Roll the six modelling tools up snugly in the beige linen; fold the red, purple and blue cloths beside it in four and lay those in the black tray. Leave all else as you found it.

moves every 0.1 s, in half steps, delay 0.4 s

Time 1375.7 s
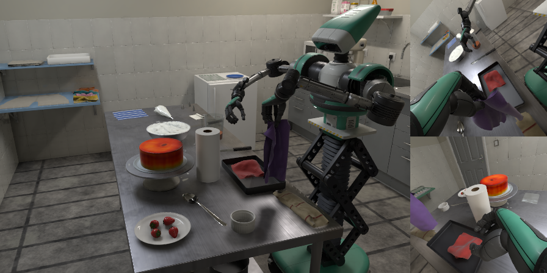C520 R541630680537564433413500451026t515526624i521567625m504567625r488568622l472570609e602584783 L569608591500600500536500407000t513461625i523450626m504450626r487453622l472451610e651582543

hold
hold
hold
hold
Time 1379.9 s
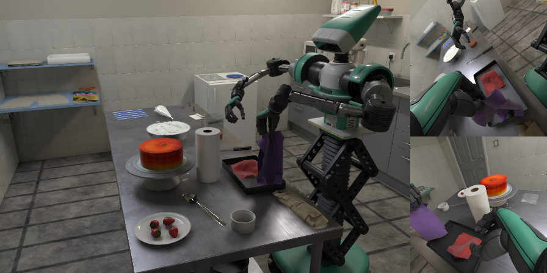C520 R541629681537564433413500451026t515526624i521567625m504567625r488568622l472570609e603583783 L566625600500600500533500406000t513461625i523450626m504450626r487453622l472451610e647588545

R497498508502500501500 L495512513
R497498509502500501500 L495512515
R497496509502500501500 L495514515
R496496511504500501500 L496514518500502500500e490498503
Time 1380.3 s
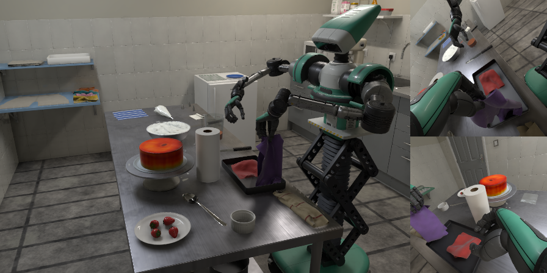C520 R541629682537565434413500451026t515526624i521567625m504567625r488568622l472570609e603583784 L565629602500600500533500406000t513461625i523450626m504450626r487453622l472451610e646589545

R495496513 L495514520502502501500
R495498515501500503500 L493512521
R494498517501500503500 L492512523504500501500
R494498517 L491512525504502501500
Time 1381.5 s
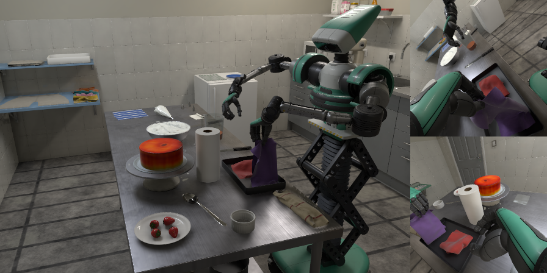C520 R537628691535569436413500451026t515526624i521567625m504567625r488568622l472570609e605577785 L560637616498600505530505405000t513461625i523450626m504450626r487453622l472451610e639593549

R501500504 L491518520
L493518521
L495518521
L495518521
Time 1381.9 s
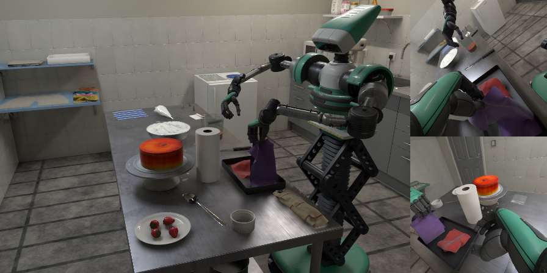C520 R536628693535569437413500451026t515526624i521567625m504567625r488568622l472570609e606576785 L558641620498600506530506405000t513461625i523450626m504450626r487453622l472451610e636596551

L495518521
L493516521
L491516520
L493514519
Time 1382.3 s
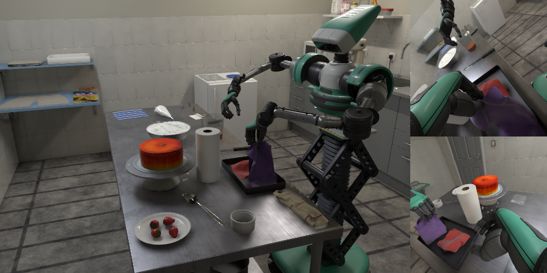C520 R536628694535569437413500451026t515526624i521567625m504567625r488568622l472570609e606576785 L557645625498600506530506405000t513461625i523450626m504450626r487453622l472451610e633598554

L496512518e488500509
L496510511
L495506507
hold
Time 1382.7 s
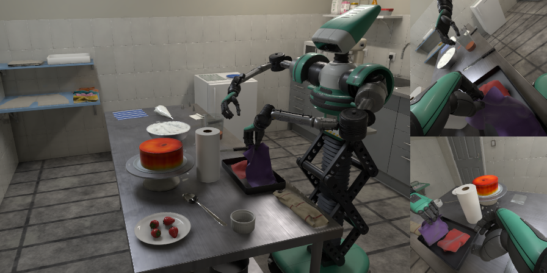C520 R536628694535569437413500451026t515526624i521567625m504567625r488568622l472570609e606576785 L555648629498600506530507405000t513461625i523450626m504450626r487453622l472451610e630600556

hold
L502498501
R500498500
hold
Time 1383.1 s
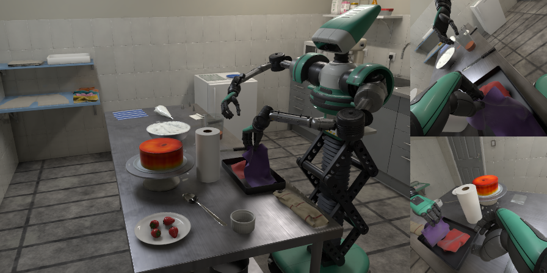C520 R536628694535569437413500451026t515526624i521567625m504567625r488568622l472570609e606576785 L554650630498600506530507405000t513461625i523450626m504450626r487453622l472451610e629599557

hold
hold
L500502500502500501500
L499506502
L499512502502500501500
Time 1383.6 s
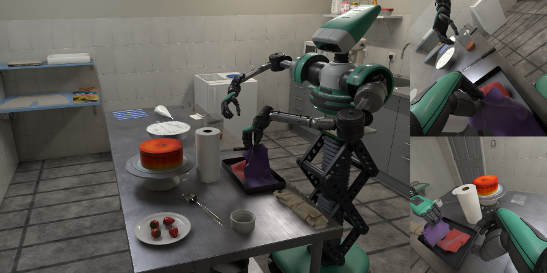C520 R536628694535569437413500451026t515526624i521567625m504567625r488568622l472570609e606576785 L555649630498600506530507405000t513461625i523450626m504450626r487453622l472451610e629599557

L501516503502500501500
L502520501504500501500
L500522500504502501500
L501524496504502501500
L505522493506502502500
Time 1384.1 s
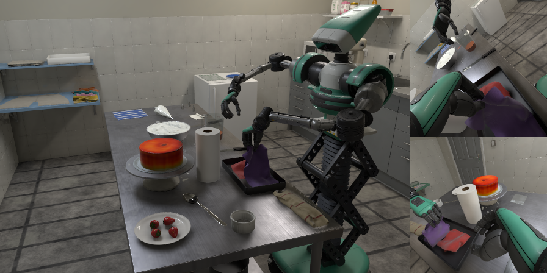C520 R536628694535569437413500451026t515526624i521567625m504567625r488568622l472570609e606576785 L554651631497600507530508405000t513461625i523450626m504450626r487453622l472451610e630601557

L507518486
L508516484504502501500
L509514480504502501500
L510514478504502501500
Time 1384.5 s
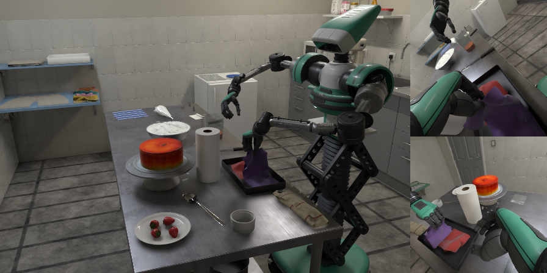C520 R536628694535569437413500451026t515526624i521567625m504567625r488568622l472570609e606576785 L555656630497599510529511405000t513461625i523450626m504450626r487453622l472451610e631604557

L510510476504502501500
L511508474504502501500
L511506474504502499500
L509508474
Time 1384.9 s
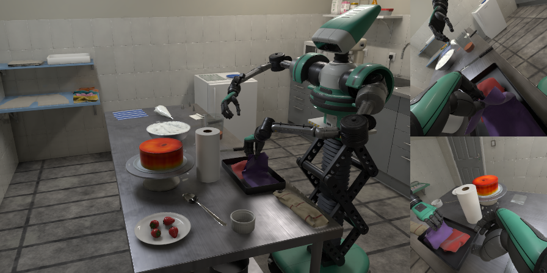C520 R536628694535569437413500451026t515526624i521567625m504567625r488568622l472570609e606576785 L556660627496599513527514405000t513461625i523450626m504450626r487453622l472451610e635606556

L509510474504502501500
L509510474504502501500e516498491
L509512474504500501500
L511514474504500501500
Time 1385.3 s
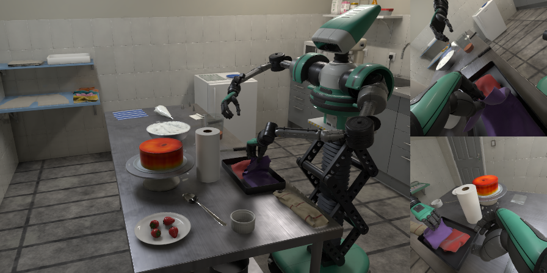C520 R536628694535569437413500451026t515526624i521567625m504567625r488568622l472570609e606576785 L559661622495599516526517405000t513461625i523450626m504450626r487453622l472451610e639607554

L510514476504502499500
L509514475504502499500
L507516479504502501500
L509518482504500501500
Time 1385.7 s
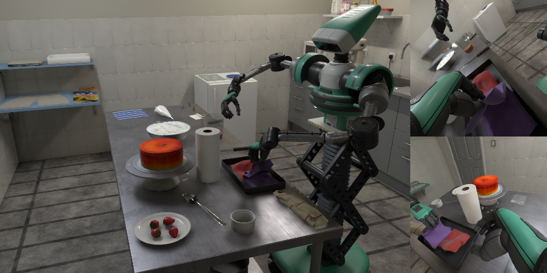C520 R536628694535569437413500451026t515526624i521567625m504567625r488568622l472570609e606576785 L561664616494598519525520405000t513461625i523450626m504450626r487453622l472451610e642607552

L508516484
L508518484502500501500
L507518486504500501500
L505520487
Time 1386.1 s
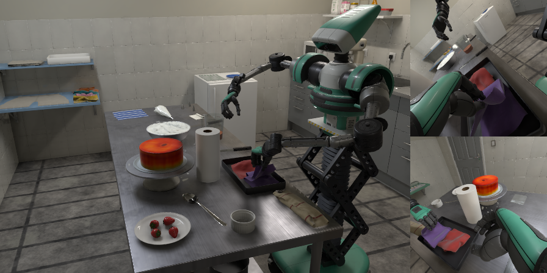C520 R536628694535569437413500451026t515526624i521567625m504567625r488568622l472570609e606576785 L562667612494597522524523406000t513461625i523450626m504450626r487453622l472451610e645609552

L504518489502502501500
L503514491
L504510495502500501500
L503506497
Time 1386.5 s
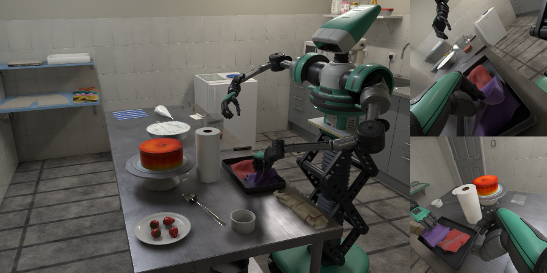C520 R536628694535569437413500451026t515526624i521567625m504567625r488568622l472570609e606576785 L564671609493597524524525406000t513461625i523450626m504450626r487453622l472451610e647610552

hold
hold
L500500500
hold
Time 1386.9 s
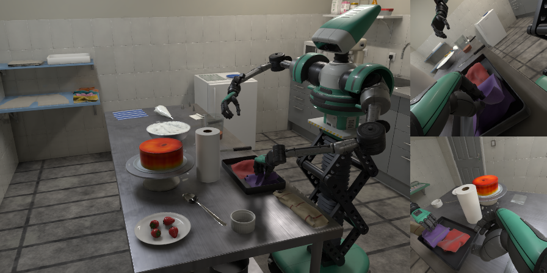C520 R536628694535569437413500451026t515526624i521567625m504567625r488568622l472570609e606576785 L565674607493596525523526406000t513461625i523450626m504450626r487453622l472451610e648611552

hold
L500502500502500501500
L500506500
L502510501506498500500
L501512503508498501500
L503514503508498503500
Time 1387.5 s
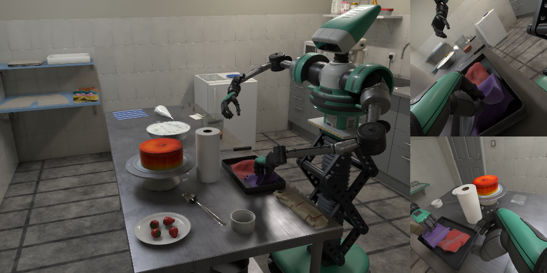C520 R536628694535569437413500451026t515526624i521567625m504567625r488568622l472570609e606576785 L564674607493596526523527406000t513461625i523450626m504450626r487453622l472451610e648612552

L503514503508498503500
L503514503508498503500
L501512503508500503500
L501510503508500503500
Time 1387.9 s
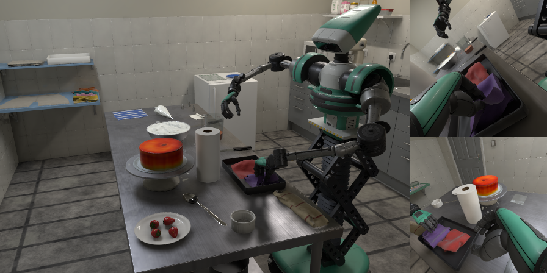C520 R536628694535569437413500451026t515526624i521567625m504567625r488568622l472570609e606576785 L565676607492595529524530408000t513461625i523450626m504450626r487453622l472451610e648614553

L502508501
hold
hold
hold
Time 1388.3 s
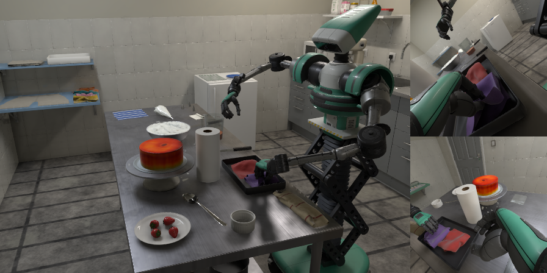C520 R536628694535569437413500451026t515526624i521567625m504567625r488568622l472570609e606576785 L565679608490593535524537410000t513461625i523450626m504450626r487453622l472451610e649616554

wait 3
Lt504478491m500506497
Lt503486494i498506497m500500498r500494500l499495500
Lt502503499i499491501m500489500r500488501l498487501
Lt502515500i499482500m500480501r499479500l499480501
Lt502518500i499483500m500483500r501485500l500485500
L499500502t501515501i499485499m500488500r501492499l501492499
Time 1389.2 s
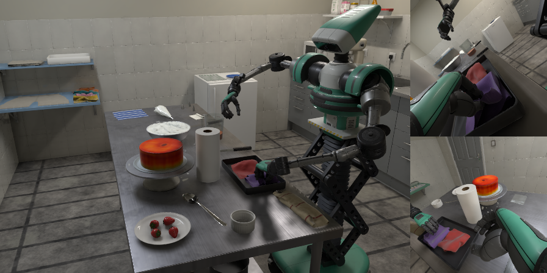C520 R536628694535569437413500451026t515526624i521567625m504567625r488568622l472570609e606576785 L565679608490593536524537410000t513460625i523450626m504449625r487452622l472450610e650617554

Lt500506500i499494500m500497500r501495499l501495499
Lt500501500i500498500l501496499
Lm500501500
hold
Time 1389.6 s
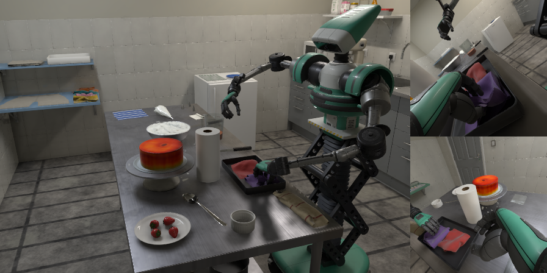C520 R536628694535569437413500451026t515526624i521567625m504567625r488568622l472570609e606576785 L565680608490593536524537410030t515476624i521432626m504430625r488433622l471431610e650617555

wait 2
L502498501503500499500
hold
L499498502
hold
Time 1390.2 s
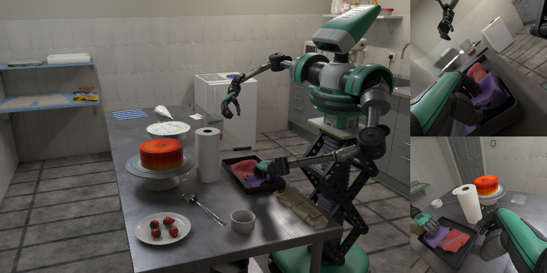C520 R536628694535569437413500451026t515526624i521567625m504567625r488568622l472570609e606576785 L565680608490593536524537410033t515477624i521429626m504429626r488429621l472427609e649617555

L499498502
L501500503
hold
hold
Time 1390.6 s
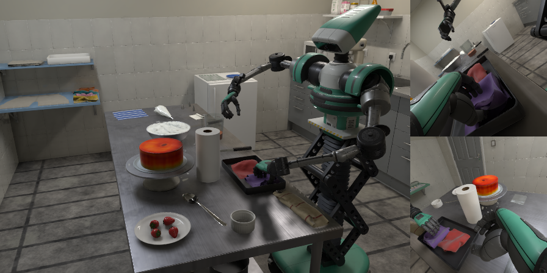C520 R536628694535569437413500451026t515526624i521567625m504567625r488568622l472570609e606576785 L565679609490592537524538411033t515477624i521429626m504429626r488429621l472427609e649617555

L499500502
hold
hold
L503498499
L503496497
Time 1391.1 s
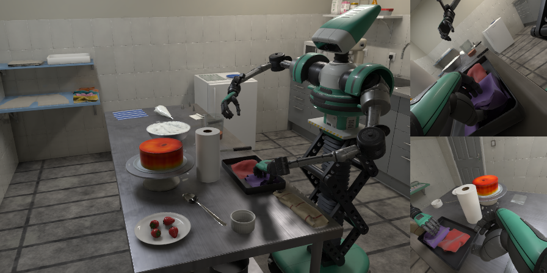C520 R536628694535569437413500451026t515526624i521567625m504567625r488568622l472570609e606576785 L565679609490593537524538411033t515477624i521429626m504429626r488429621l472427609e649617555

L505494493e503490492
L503492491
L501490490
L501488490
L505486487
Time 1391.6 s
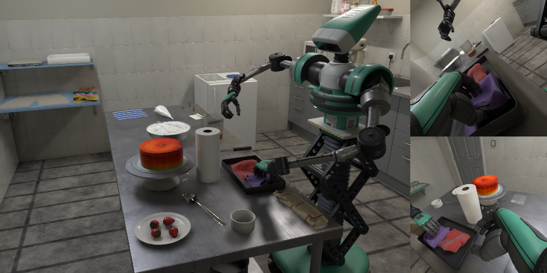C520 R536628694535569437413500451026t515526624i521567625m504567625r488568622l472570609e606576785 L565679609490593537525538411033t515477624i521429626m504429626r488429621l472427609e650616554

L505482485
L506480483
L504476482
L505472480500498500500
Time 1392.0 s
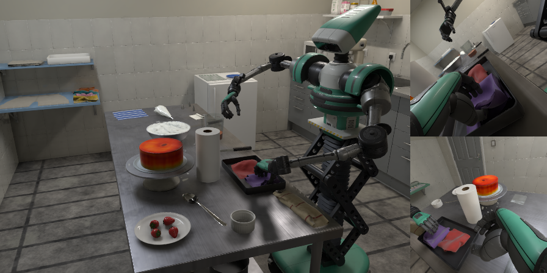C520 R536628694535569437413500451026t515526624i521567625m504567625r488568622l472570609e606576785 L566677607490593537524538411033t515477624i521429626m504429626r488429621l472427609e651615553

L505466480498494499500
L503460480497490497500
L501452479497486497500
L498444480496482499500
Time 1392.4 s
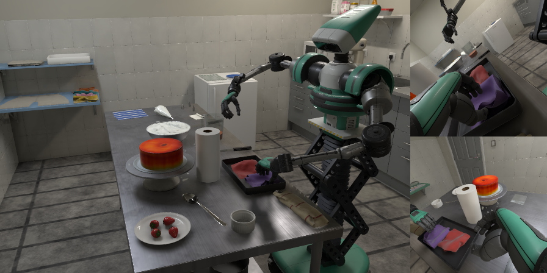C520 R536628694535569437413500451026t515526624i521567625m504567625r488568622l472570609e606576785 L567672603490593537525538411033t515477624i521429626m504429626r488429621l472427609e653612551

L498438480494480498500
L498436480495478496500e526456480
L497436480495476496500
L497436480495476496500
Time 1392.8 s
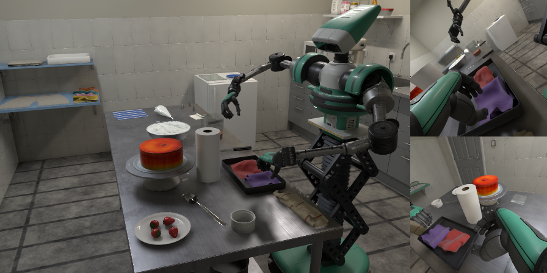C520 R536628694535569437413500451026t515526624i521567625m504567625r488568622l472570609e606576785 L567664599488593534533536412033t515477624i521429626m504429626r488429621l472427609e658607547

L498436480492476497500
L500440481494480498500
L499450485496482499500
L500464489497488497500
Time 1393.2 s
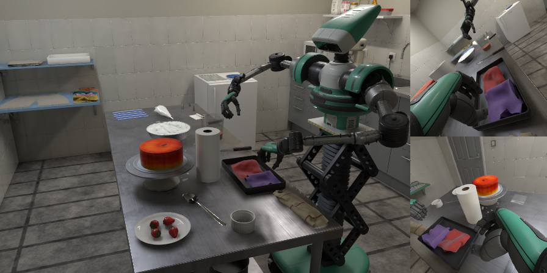C520 R536628694535569437413500451026t515526624i521567625m504567625r488568622l472570609e606576785 L567649594485595527549530419033t515477624i521429626m504429626r488429621l472427609e664598543

L501478492499492497500
L501490496
hold
L500498500
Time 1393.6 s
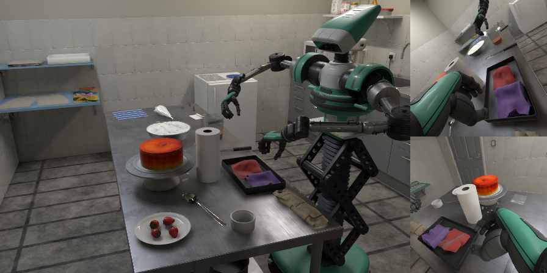C520 R536628694535569437413500451026t515526624i521567625m504567625r488568622l472570609e606576785 L566639590483596522559527424033t515477624i521429626m504429626r488429621l472427609e668593541

hold
E498500
E485497
E459492
E426485
